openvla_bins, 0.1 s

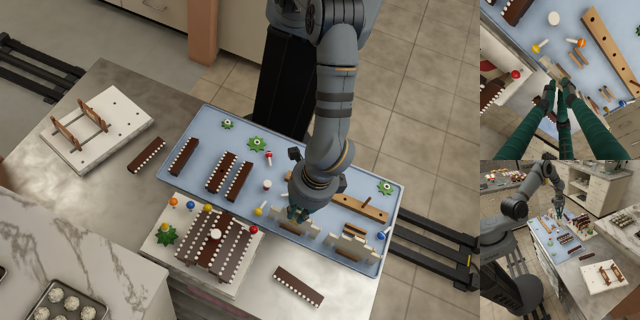R 141 137 1003, -9 52 85, 42 -76 50, 15. Base. Camera 1008, 8 -52 -85

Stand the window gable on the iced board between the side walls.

128 128 128 128 128 128 19 128 128 128
